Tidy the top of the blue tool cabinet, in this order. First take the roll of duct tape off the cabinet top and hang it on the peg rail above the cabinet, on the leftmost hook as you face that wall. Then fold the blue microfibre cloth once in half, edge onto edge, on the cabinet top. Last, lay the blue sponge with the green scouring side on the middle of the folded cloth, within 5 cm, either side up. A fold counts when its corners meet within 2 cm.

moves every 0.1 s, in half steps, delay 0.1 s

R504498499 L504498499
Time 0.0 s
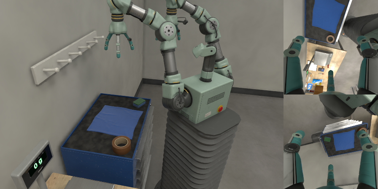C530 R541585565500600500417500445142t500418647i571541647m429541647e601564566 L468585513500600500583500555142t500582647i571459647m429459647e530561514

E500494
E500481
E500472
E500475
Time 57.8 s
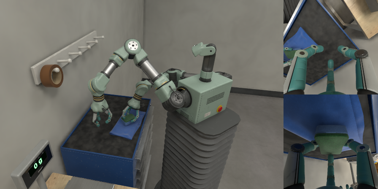C530 R476718539459585468520474405055t500464647i531521647m472516646e559661596 L442682484500600500456500410045t500530647i526484647m474485646e487587525

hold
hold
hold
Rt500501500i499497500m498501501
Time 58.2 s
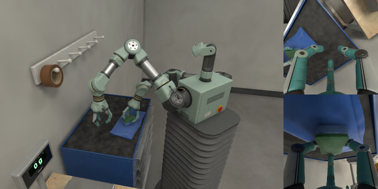C530 R476718538459586468520474405055t500464647i531521647m472516646e559661596 L441682483500600500456500410045t500530647i526484647m474485646e487587524

Rt500493500i506501500m491505501
Rt500485500i513505500m484509501
Rt500484500i514506500m484510500
Rt500487499i512506499m488507499
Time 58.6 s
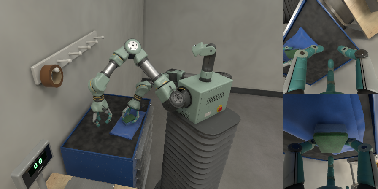C530 R476718538459586468520474405084t500449647i543525647m457525647e559661596 L442682483500600500456500410045t500530647i526484647m474485646e487587524

Rt500494499i506503499
Rt500499500
hold
R504486501t500499500i501500500m499501500
R507468502t500499500
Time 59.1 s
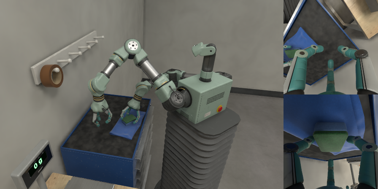C530 R476718538459586468520474405093t500446647i547527646m453527646e559661596 L441682483500600500456500410045t500530647i526484647m474485646e487587524

R510448505t500498500i502501500m498501500
R513436509
R519426515t500498500m498501500
R526420526t500499500
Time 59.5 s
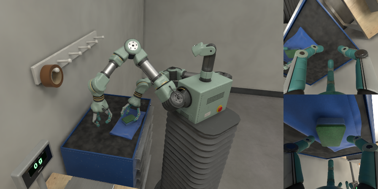C530 R477710540459586468520474405096t500444647i549528646m452528646e560654599 L441682483500600500456500410045t500530647i526484647m474485646e487587524

R536414537
R541408548
R544406552
R544408552
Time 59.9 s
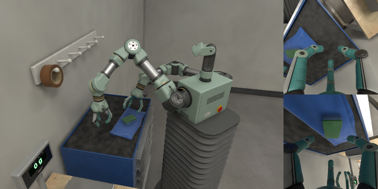C530 R483695546459586468519474405097t500443647i549528646m451528647e566644606 L441682483500600500456500410045t500530647i526484647m474485646e487587524

R540418544
R534432536
R524454524
R514476513
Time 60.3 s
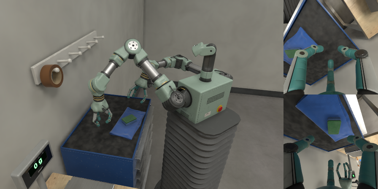C530 R489682554459585468520474405097t500443647i549528646m451528647e572636612 L442682483500600500456500410045t500530647i526484647m474485646e486587524

hold
R504496499
hold
hold
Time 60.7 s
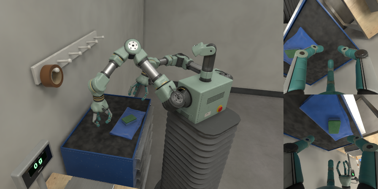C530 R490680555459586468520474405097t500443647i549528646m451528647e573636612 L441682483500600500456500410045t500530647i526484647m474485646e486587524

hold
hold
hold
hold
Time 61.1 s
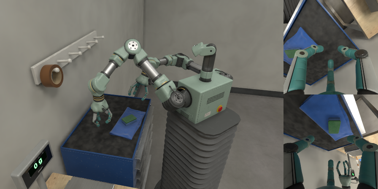C530 R490680555459586468520474405097t500443647i549528646m451528647e573636612 L442682483500600500456500410045t500530647i526484647m474485646e486587524

hold
hold
hold
hold
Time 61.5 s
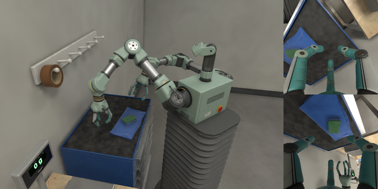C530 R490680555459586468520474405097t500443647i549528646m451528647e573636612 L442682483500600500456500410045t500530647i526484647m474485646e486587524

done
